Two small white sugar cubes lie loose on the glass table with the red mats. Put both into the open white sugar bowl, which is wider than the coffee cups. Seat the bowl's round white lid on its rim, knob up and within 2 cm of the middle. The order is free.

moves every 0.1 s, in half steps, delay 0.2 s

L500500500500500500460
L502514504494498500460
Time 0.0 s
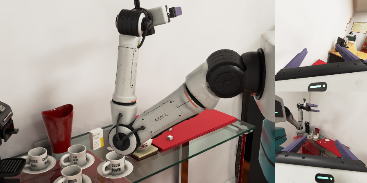C520 R642590529401507514514505599128e702624456 L513540532531507595593474472128e488610461

L505538512486492501460
L507562522479488500460
L510582528473484500460
L512590529467482501460
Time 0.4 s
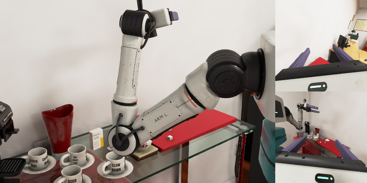C520 R642590529401507514514505599128e702624456 L514548535526516595594472479088e488611459

L512592529466482502469
L509592529467484501500
L510590528467484501500
L512590526467482501500
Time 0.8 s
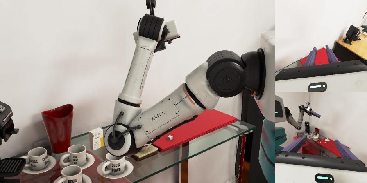C520 R642590529401507514514505599128e702624456 L516571543512542590595470502040e485609454

L513592525467482501500
L513590525467482501500
L513588525467482501500
L514586523467484501500
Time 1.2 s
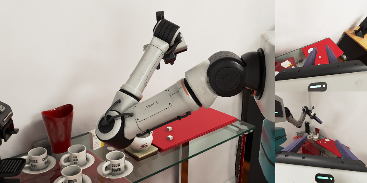C520 R642590529401507514514505599128e702624456 L519591548499564577594474522040e479599456

L511580521470484500500e487444545
L508578521470484500500e515494561
L513582522469484499500e533524572
L516586525469484499500e544534571
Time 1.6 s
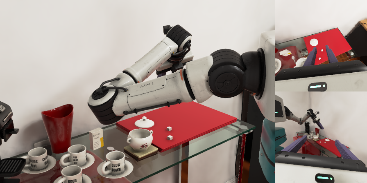C520 R642590529401507514514505599128e702624455 L521610553489580559590482540040e477589467

L517586523467484501500e542522567
L517586520467484501500e536504561
L513586522469484502500e536502556
L511582523476486500500e541514544
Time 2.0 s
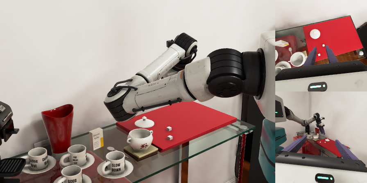C520 R642590529401507514514505599128e702624456 L525629558482592535584495554040e486593482

L510570525487492499500
L509558524
L505542518
L504526511
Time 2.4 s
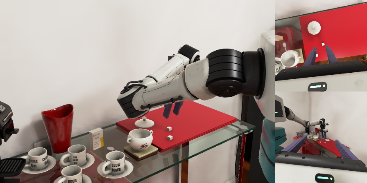C520 R642590529401507514514505599128e702624455 L526643563481595525581501559040e494597489

hold
L499502502
hold
L500500500
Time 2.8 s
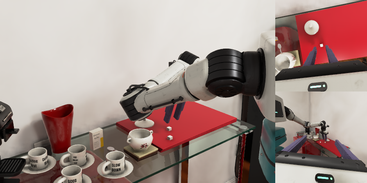C520 R642590529401507514514505599128e702624455 L527646565481595526581500559040e495598489

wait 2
L499518504500502500500
L496534507
L495540509
L495538512
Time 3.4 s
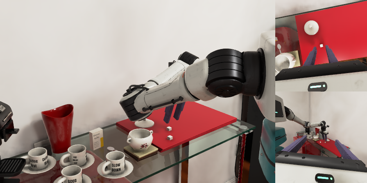C520 R642590529401507514514505599128e702624455 L526650565481595526581500558040e495599488

L496532510
L496524507
L497512503
hold
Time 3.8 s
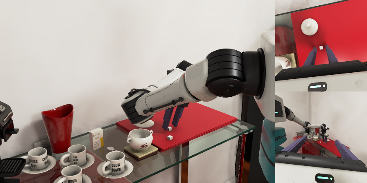C520 R642590529401507514514505599128e702624455 L526657567481595526581500558040e496601488

hold
L500500500500502500460
hold
L500500500500500500500
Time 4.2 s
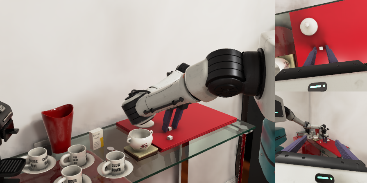C520 R642590529401507514514505599128e702624455 L525658568481595527582500558040e496601488

hold
hold
hold
hold
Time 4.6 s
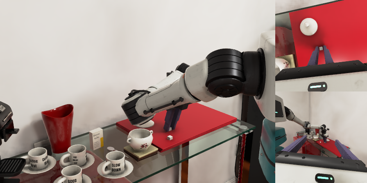C520 R642590529401507514514505599128e702624455 L525658568481595527582500558014e496601488

hold
L500496500
L500478497
L495458493
L486446482
L475442468498502499500
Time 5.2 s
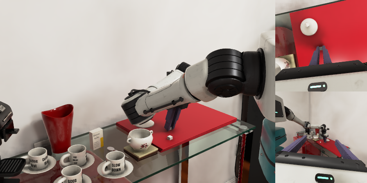C520 R642590529401507514514505599128e702624455 L525654567481594527582500558014e495600488

L463442451498504499500
L455442439497506500500
L447450430497506500500
L441466424497504497500
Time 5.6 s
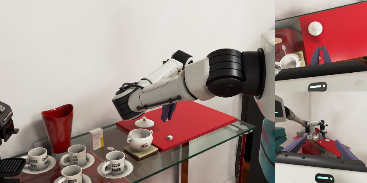C520 R642590529401507514514505599128e702624455 L517639557482595527583500555014e484592480

L441484424497504497500
L444496427496504499500
L453504435497504500500
L461506447498504499500
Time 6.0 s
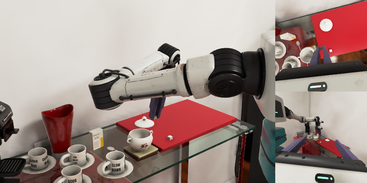C520 R642590529401507514514505599128e702624455 L505635541484595527585500552014e471570462

L471506461
L480502474498502499500
L491502486
hold
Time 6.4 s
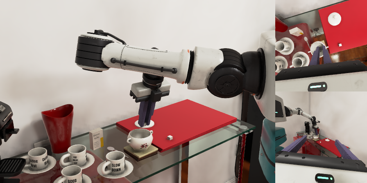C520 R642590529401507514514505599128e702624455 L498636532485595526586500551014e470546454

L498500499
hold
hold
L493516499
L484534500
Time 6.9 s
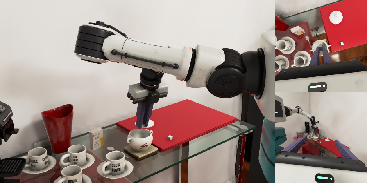C520 R642590529401507514514505599128e702624455 L498636531485595526587500550014e471545453

L487548502
L492556503
L496552505
L497544503
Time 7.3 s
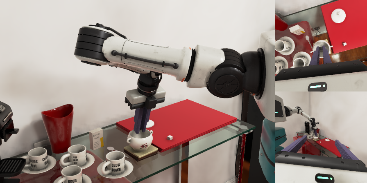C520 R642590529401507514514505599128e702624455 L495644531485595526587500550014e470550455

L500532500
L500522500500500500514
L500512500500500500506
L500504500
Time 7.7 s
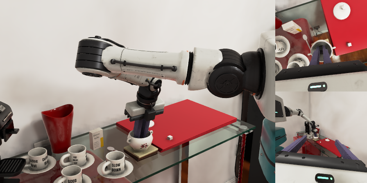C520 R642590529401507514514505599128e702624455 L495653531485595526587500550014e470556457

hold
hold
hold
hold
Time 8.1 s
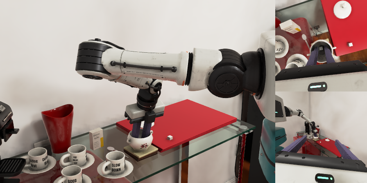C520 R642590529401507514514505599128e702624455 L495654532485595526587500550020e470556457

hold
L501480498
L503456497
L503436497
L503426497
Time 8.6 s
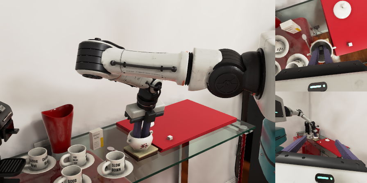C520 R642590529401507514514505599128e702624455 L495651531485595526587500550020e470552456

L508432499
L520446504
L535468515500498500500
L551488524500496500520
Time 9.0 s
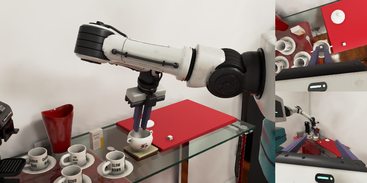C520 R642590529401507514514505599128e702624455 L498635531485595526587500550020e471545453

L558502527500494500500
L561508530500492500500e518664556
L566514534500494500500e540640570
L570522538502494501500
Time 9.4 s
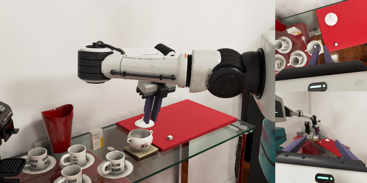C520 R641590529401507514514505599128e702624456 L510634537484595526584499554034e471573463

L563532534
L547540528
L531540519
L516534512
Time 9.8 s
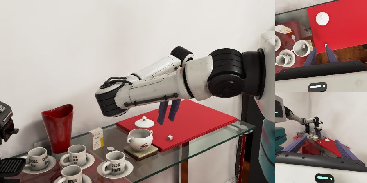C520 R642590529401507514514505599128e702624456 L523641544483595525583500556040e482592476

L508522507
L503508503500500500500
L500502500
L500500500
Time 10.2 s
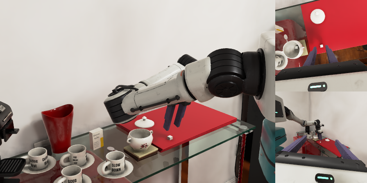C520 R642590529401507514514505599128e702624456 L526646546483595525583500556040e484595477

hold
L499508502500498500500
L495524506500496500500
L494538510500496500500
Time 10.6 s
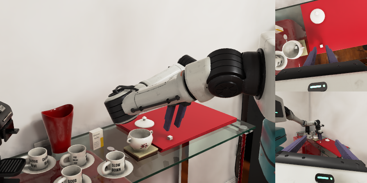C520 R642590529401507514514505599128e702624456 L525646546483595525582500557040e484595477

L492542512500496500500
L491538511
L493530508
L498520506
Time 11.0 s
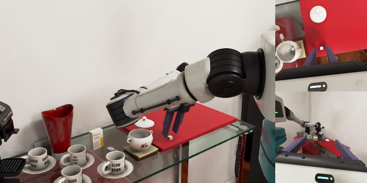C520 R642590529401507514514505599128e702624456 L524655549482595524581500559040e486598477

L500508503
L500502500
hold
hold
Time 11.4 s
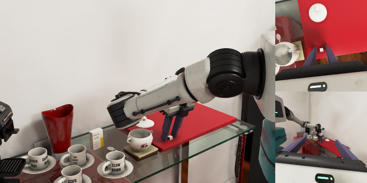C520 R642590529401507514514505599128e702624456 L523657549482595525581500559040e486599476

L500498500500500500460
hold
hold
hold
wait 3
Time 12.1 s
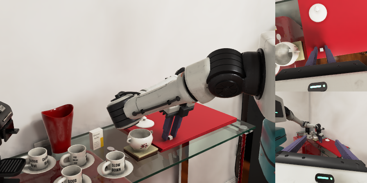C520 R642590529401507514514505599128e702624456 L523657549482595525581500559014e486599476

hold
L500492500
L500474500
L497450497
L489430491500502500500
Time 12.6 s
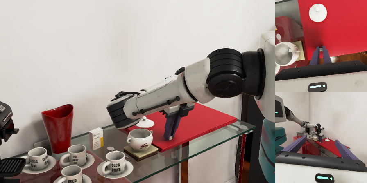C520 R642590529401507514514505599128e702624456 L523656549482595525581500559014e486598477

L482424484500504500500
L475430480498506499500
L467444477498506499500
L457464467498506499500
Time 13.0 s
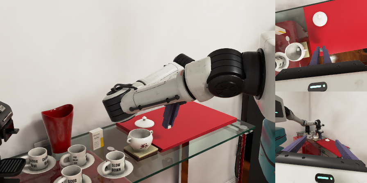C520 R642590529401507514514505599128e702624456 L521641547483595526582499557014e481590475

L448484459499504502500
L442500454499504502500
L443508455498506499500
L451506462498506499500
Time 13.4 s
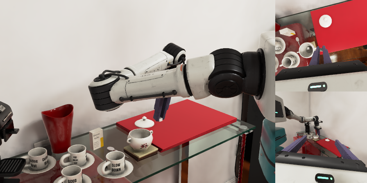C520 R642590529401507514514505599128e702624456 L510634539483595526584500554014e471572463

L461504468498504499500
L470504476
L481502486
L492500493500502500500
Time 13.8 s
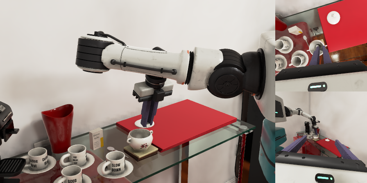C520 R642590529401507514514505599128e702624456 L499636531485595526586500551014e471546454

hold
hold
L493514499
L486530498
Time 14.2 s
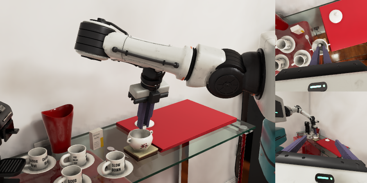C520 R642590529401507514514505599128e702624456 L498636530485595526587500550014e471543453

L489542498
L496546499
L498544499
L500538500
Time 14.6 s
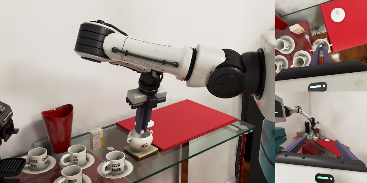C520 R642590529401507514514505599128e702624456 L496643529485596526587500550014e470547455

L501528498
L501520498500500500515
L500510500500500500506
hold
